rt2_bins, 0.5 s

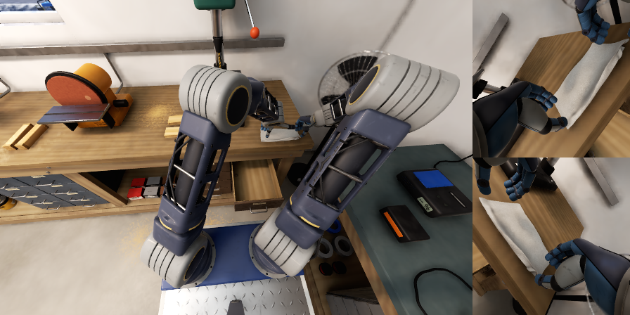R 670 -366 954, 0 0 -100, 99 16 0, 30, tips 13 18 104, 18 60 105, 3 61 105, -10 61 102. L 681 -205 955, 0 0 -100, -99 16 0, 30, tips 13 -18 104, 18 -61 105, 3 -60 105, -11 -61 102. Camera 136 -7 1493, 60 -5 -80, -9 -100 0

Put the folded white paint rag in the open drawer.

0 130 132 108 127 121 130 160 128 128 128 128 128 128 128 128 128 128 128 128 123 120 106 127 121 130 161 128 128 128 128 128 128 128 128 128 128 128 128
